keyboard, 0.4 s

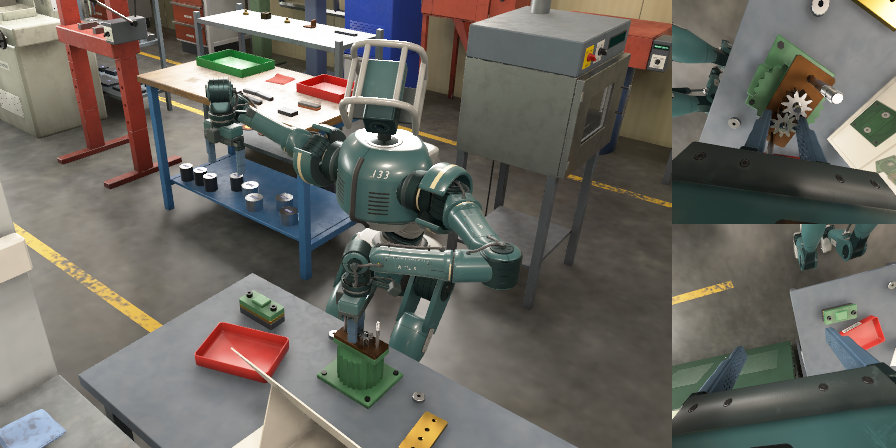R -300 702 1554, 0 100 0, 76 0 -65, 110. L 50 931 1119, 1 100 1, -38 1 -92, 35. Base. Camera 1867, 0 50 87, 100 0 0

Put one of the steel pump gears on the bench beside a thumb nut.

L> r3 x35
